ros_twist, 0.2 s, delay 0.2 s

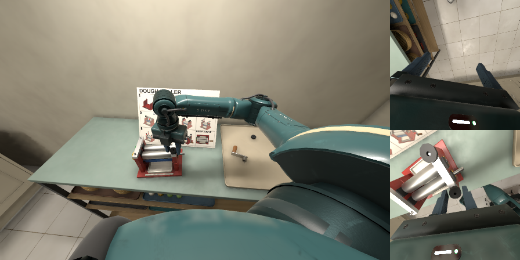R 415 -133 157, 0 0 -100, -71 -70 0, 34. L 275 419 253, 0 0 -100, -50 87 0, 110. Base. Head -31 43. Camera 100 -43 561, 62 -38 -69, -52 -86 0

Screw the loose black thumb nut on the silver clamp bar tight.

right_twist: {linear: {x: 0.000, y: 0.000, z: 0.000}, angular: {x: -0.01, y: 0.01, z: 2.13}}
right_gripper: {position: 0.034}
left_twist: {linear: {x: 0.000, y: 0.000, z: 0.000}, angular: {x: 0.00, y: 0.00, z: 0.00}}
left_gripper: {position: 0.110}
cmd_vel: {linear: {x: 0.000, y: 0.000}, angular: {z: 0.00}}
head: {pan: 0.00, tilt: 0.00}
